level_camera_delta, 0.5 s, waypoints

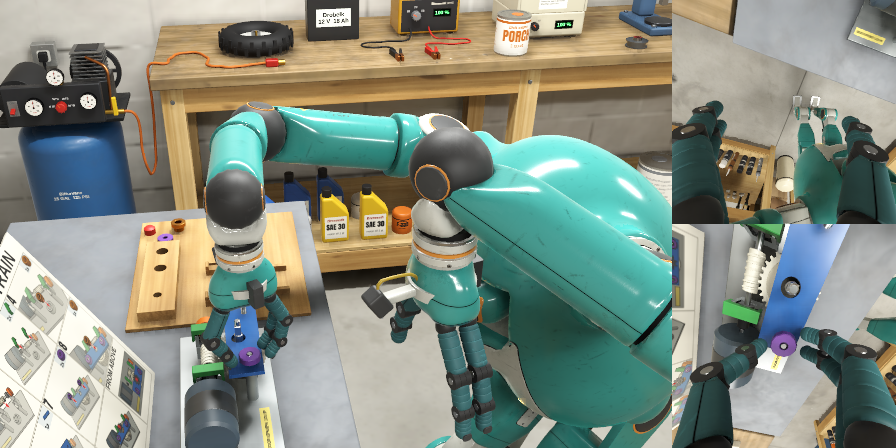R -121 647 757, 1 100 0, 84 -1 54, 36, tips 0 -27 145, 12 26 146, -12 26 146. L 98 514 565, 0 100 0, -41 0 91, 126, tips 0 75 145, 12 -74 147, -12 -74 147. Base. Camera 742, 0 51 86, 100 1 0

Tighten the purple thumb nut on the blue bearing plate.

R501499499500421500486t500507500i500491500m500493500 L500499500500500500500
